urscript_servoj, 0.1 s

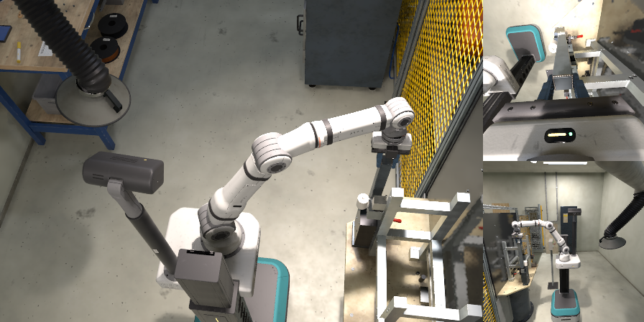R joints 68 26 65 -9 93 112, 242 -539 563, -18 0 -98, 0 -100 0, 35. Torso joints 591. Camera -544 -319 1944, 48 15 -87, 13 -99 -10
servoj([1.1805, 0.4581, 1.1344, -0.1657, 1.6168, 1.9562])
rq_move(174)
set_torso([0.591])

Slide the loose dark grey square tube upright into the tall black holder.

servoj([1.1859, 0.4507, 1.1528, -0.1656, 1.6055, 1.9527])
rq_move(255)
